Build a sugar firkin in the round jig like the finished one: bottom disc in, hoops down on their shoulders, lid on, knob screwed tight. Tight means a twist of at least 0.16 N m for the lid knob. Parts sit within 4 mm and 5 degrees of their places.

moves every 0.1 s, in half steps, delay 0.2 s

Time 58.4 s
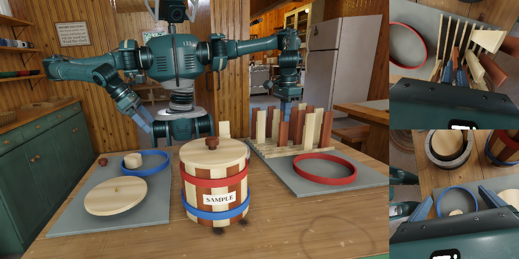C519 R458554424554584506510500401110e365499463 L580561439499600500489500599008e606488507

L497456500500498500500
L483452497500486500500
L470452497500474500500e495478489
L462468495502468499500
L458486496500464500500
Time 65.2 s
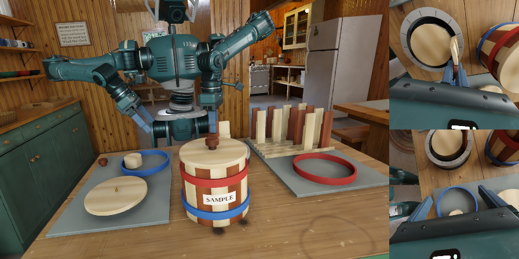C519 R458554424554584506510500401110e365500463 L511559413500600499466499406008e562477461

hold
L500500500500498500520
hold
L500500500500500500500
hold
hold
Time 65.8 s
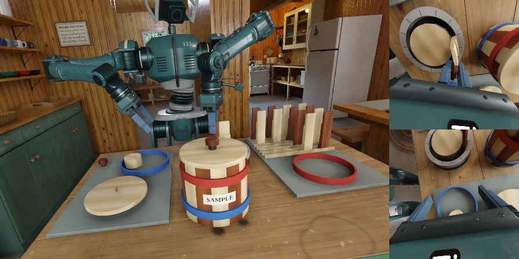C519 R458554424554584506510500401110e365500463 L511559413500600499467499406020e562477461

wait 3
L500494500
L501486502
L500478500
L500470500
L500456500500502500500
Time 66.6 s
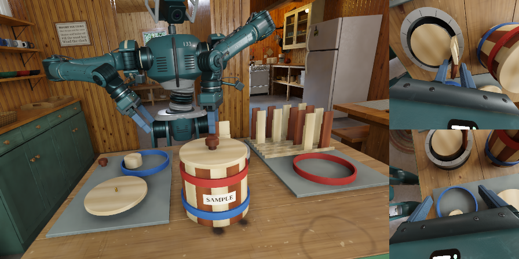C519 R458554424554584506510500401110e365500463 L511557413500600499466499406028e562476461

L504446502500506500500
L511460509500518500500
L521478515500530500500e523486515
L527494520502536499500
L525498521502538499500
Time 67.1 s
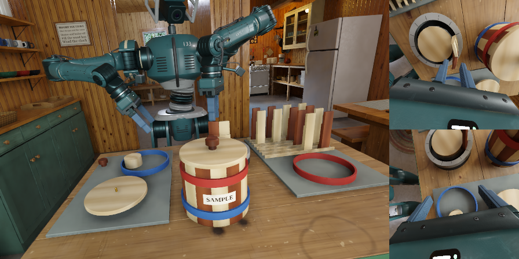C519 R458554424554584506510500401110e365500463 L512547414500600499460499408028e565472464

L525502521500538500500
L526502518500538500500
L526502518500538500500
L524500520500538500500
L524500517500538500500e523498518
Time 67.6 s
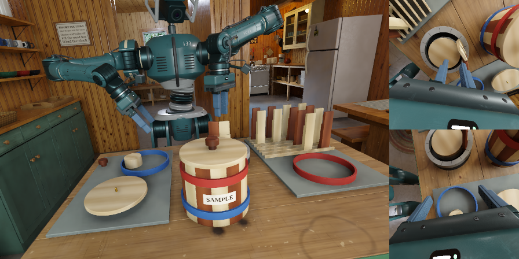C519 R458554424554584506510500401110e365499463 L519546419500600499431499427028e573472468

L524500517500538500500
L524500517502538499500
L526502518502538499500
L526502518500538500500
L526502518500538500500
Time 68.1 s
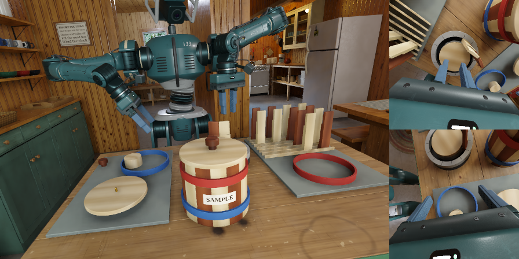C519 R458554424554584506510500401110e365500463 L526546423500600499410500456028e579473473

L524500520500538500500
L523502518500538500500e521500519
L523502518500538500500
L524502520502538499500
L527502520502538499500
